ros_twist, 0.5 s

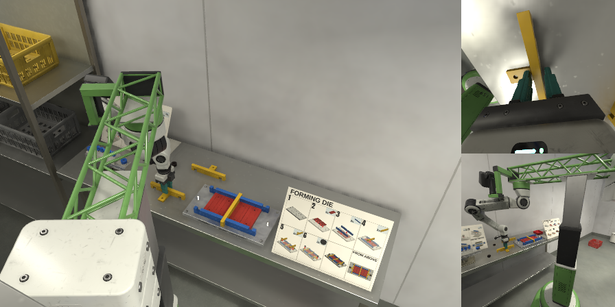R 573 13 29, 0 0 -100, 89 -46 0, 28. Base. Camera -844 -316 1475, 76 1 -65, 0 -100 -1

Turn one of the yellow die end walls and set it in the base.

twist: {linear: {x: 0.000, y: 0.000, z: 0.000}, angular: {x: 0.00, y: -0.01, z: 0.00}}
gripper: {position: 0.000}
cmd_vel: {linear: {x: 0.000, y: 0.000}, angular: {z: 0.000}}
